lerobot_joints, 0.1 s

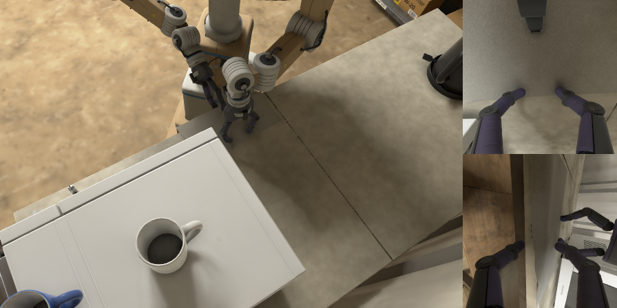R joints 9 13 -86 84 32 -19 20, 287 62 882, 63 62 -47, 33 33 88, 50, tips 0 -34 146, 0 33 147. L joints 14 -2 -24 88 -35 -100 13, 368 145 896, 13 12 -98, -71 71 -1, 49, tips 0 33 146, 0 -32 146. Torso joints 665. Camera 892 197 1837, -43 -6 -90, -24 97 5
{"right_j1.pos": 9.2, "right_j2.pos": 12.7, "right_j3.pos": -86.4, "right_j4.pos": 84.1, "right_j5.pos": 31.9, "right_j6.pos": -19.5, "right_j7.pos": 20.1, "right_grip.pos": 40, "right_thumb_x.pos": 0.0, "right_thumb_y.pos": -33.7, "right_thumb_z.pos": 146.4, "right_index_x.pos": 0.0, "right_index_y.pos": 33.1, "right_index_z.pos": 147.0, "left_j1.pos": 14.5, "left_j2.pos": -2.2, "left_j3.pos": -23.8, "left_j4.pos": 88.5, "left_j5.pos": -35.2, "left_j6.pos": -100.0, "left_j7.pos": 13.4, "left_grip.pos": 39, "left_thumb_x.pos": 0.0, "left_thumb_y.pos": 33.4, "left_thumb_z.pos": 145.9, "left_index_x.pos": 0.0, "left_index_y.pos": -32.1, "left_index_z.pos": 146.1, "t1.pos": 664.8}

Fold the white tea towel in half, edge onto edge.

{"right_j1.pos": 9.3, "right_j2.pos": 12.8, "right_j3.pos": -86.4, "right_j4.pos": 84.5, "right_j5.pos": 31.9, "right_j6.pos": -19.7, "right_j7.pos": 20.0, "right_grip.pos": 31, "right_thumb_x.pos": 0.0, "right_thumb_y.pos": -27.7, "right_thumb_z.pos": 146.4, "right_index_x.pos": 0.0, "right_index_y.pos": 27.1, "right_index_z.pos": 147.0, "left_j1.pos": 14.6, "left_j2.pos": -2.2, "left_j3.pos": -23.9, "left_j4.pos": 88.1, "left_j5.pos": -35.1, "left_j6.pos": -100.0, "left_j7.pos": 13.4, "left_grip.pos": 42, "left_thumb_x.pos": 0.0, "left_thumb_y.pos": 32.9, "left_thumb_z.pos": 145.9, "left_index_x.pos": 0.0, "left_index_y.pos": -37.4, "left_index_z.pos": 147.0, "t1.pos": 664.7}
